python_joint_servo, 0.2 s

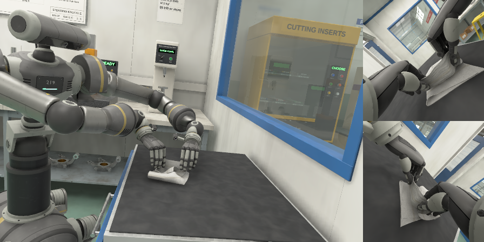R joints 94 -21 -100 83 -155 100 -70, 525 267 34, 28 5 -96, 96 -9 28, 0, tips 14 39 105, 19 48 107, 2 40 106, -11 38 102, -23 40 92. L joints 50 76 -46 94 145 -42 -83, 592 321 34, 25 -40 -88, -47 75 -47, 0, tips 14 -36 105, 19 -48 107, 5 -46 107, -11 -38 102, -23 -40 92. Torso joints 192. Camera 1139 -380 383, -63 75 -20, 75 65 12
right.servo_j([1.647, -0.369, -1.746, 1.447, -2.703, 1.742, -1.216])
right.gripper.move(0.000)
right.move_thumb(0.014, 0.039, 0.105)
right.move_index(0.019, 0.048, 0.107)
right.move_middle(0.002, 0.040, 0.106)
right.move_ring(-0.011, 0.038, 0.102)
right.move_little(-0.023, 0.040, 0.092)
left.servo_j([0.872, 1.334, -0.800, 1.642, 2.530, -0.741, -1.451])
left.gripper.move(0.000)
left.move_thumb(0.014, -0.036, 0.105)
left.move_index(0.019, -0.048, 0.107)
left.move_middle(0.005, -0.046, 0.107)
left.move_ring(-0.011, -0.038, 0.102)
left.move_little(-0.023, -0.040, 0.092)
torso.move(0.192)

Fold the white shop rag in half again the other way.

right.servo_j([1.644, -0.372, -1.750, 1.450, -2.704, 1.743, -1.213])
right.gripper.move(0.001)
right.move_thumb(0.016, 0.065, 0.092)
right.move_index(0.016, 0.027, 0.098)
right.move_middle(0.004, 0.033, 0.102)
right.move_ring(-0.011, 0.040, 0.103)
right.move_little(-0.024, 0.042, 0.092)
left.servo_j([0.886, 1.336, -0.807, 1.641, 2.506, -0.745, -1.431])
left.move_thumb(0.017, -0.069, 0.086)
left.move_index(0.016, -0.025, 0.097)
left.move_middle(0.004, -0.034, 0.100)
left.move_ring(-0.011, -0.040, 0.103)
left.move_little(-0.024, -0.042, 0.092)
